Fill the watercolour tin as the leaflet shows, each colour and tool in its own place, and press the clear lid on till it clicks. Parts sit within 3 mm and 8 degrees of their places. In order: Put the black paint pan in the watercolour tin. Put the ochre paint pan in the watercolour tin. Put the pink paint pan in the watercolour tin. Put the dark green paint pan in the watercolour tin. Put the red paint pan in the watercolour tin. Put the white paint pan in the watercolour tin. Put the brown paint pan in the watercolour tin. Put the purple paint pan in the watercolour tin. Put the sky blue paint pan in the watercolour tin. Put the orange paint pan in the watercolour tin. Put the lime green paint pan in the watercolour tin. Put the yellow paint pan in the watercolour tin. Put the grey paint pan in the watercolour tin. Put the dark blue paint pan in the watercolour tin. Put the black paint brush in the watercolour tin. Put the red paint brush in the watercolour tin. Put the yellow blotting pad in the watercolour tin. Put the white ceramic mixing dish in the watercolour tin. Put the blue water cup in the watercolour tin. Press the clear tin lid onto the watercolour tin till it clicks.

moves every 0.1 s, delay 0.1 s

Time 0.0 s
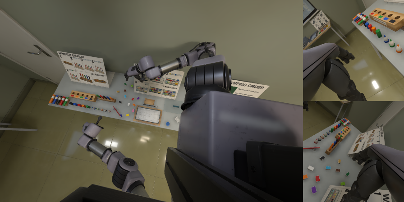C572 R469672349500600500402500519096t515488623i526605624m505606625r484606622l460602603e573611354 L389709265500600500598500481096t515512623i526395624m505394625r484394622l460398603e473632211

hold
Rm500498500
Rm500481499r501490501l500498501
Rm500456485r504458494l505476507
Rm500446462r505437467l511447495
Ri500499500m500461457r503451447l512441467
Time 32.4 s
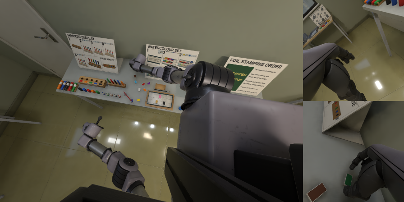C572 R455716404500600499428501570025t515518624i523574625m505544574r489540566l473538559e526637334 L385709262500600500598500481096t515512623i526395624m505394625r484394622l460398603e470631209

R501507501
R499503501t500502500i500499500
R500502500t500506500i500496500
Rt500509500i499492500
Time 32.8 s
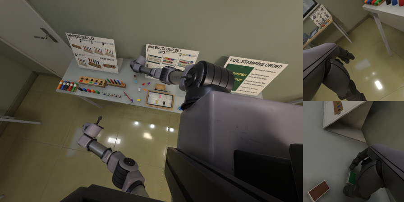C572 R455720404500600500429500570025t515519624i523573625m505544574r489540566l473538559e523637333 L386709262500600500598500481096t515512623i526395624m505394625r484394622l460398603e470631209

Rt500507500i499490500
Rt500504499i500497499
R500500500t501509498i500494498m500500497r500501498l500500498
Rt501513497i499490497r500500497
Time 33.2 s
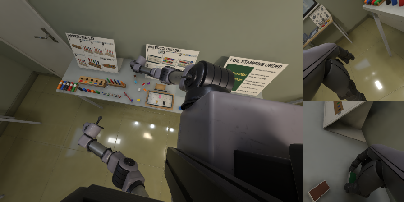C572 R455720404500600500429500570015t515525625i522566626m505544574r489540566l473538559e523637333 L386709262500600500598500481096t515512623i526395624m505394625r484394622l460398603e470631209

Rm500500497r500500497l500500497
R500497500500499500500t501512497i499488497m500500497r500500497
R502485496501494500500t502512497m500500497r500500497l500500498
R507473489502487499500m500500497r500500497l500500498
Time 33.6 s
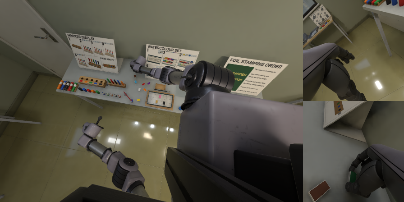C572 R455720403500600500428500570013t514527624i522566625m505544570r489540562l473538556e523637333 L386709262500600500598500481096t515512623i526395624m505394625r484394622l460398603e470631209

R515475473503478500500m500500497r500501497l500500498
R522484457504471500500
R526494448504468501500t503512497i499488496m500500497r500501498l500501498
R527498448504467502500
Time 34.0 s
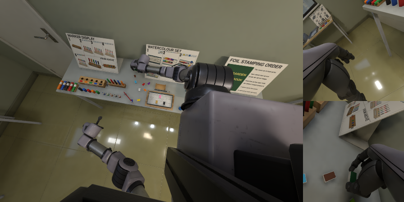C572 R461710393500600506411498545013t514527624i522567625m505544566r488541558l473538554e546636336 L386709263500600500598500481096t515512623i526395624m505394625r484394622l460398603e470631209

R527500449504467502500m500501497r500501498l500501498
R527500449503467503500
R528500448502467504500
R528500450502468504500i499488497r500501499l500501499
